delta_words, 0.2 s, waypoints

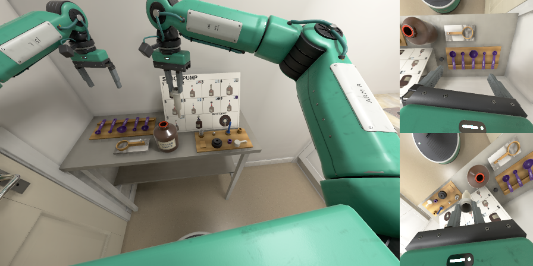R -89 239 458, 1 100 -1, -94 1 34, 27. L -390 255 522, 0 100 0, -100 0 8, 110. Camera 548, 0 72 69, 100 0 0

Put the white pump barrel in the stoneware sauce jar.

R left 37 down 1 near 8 tipaway 0 close 8 L right 0
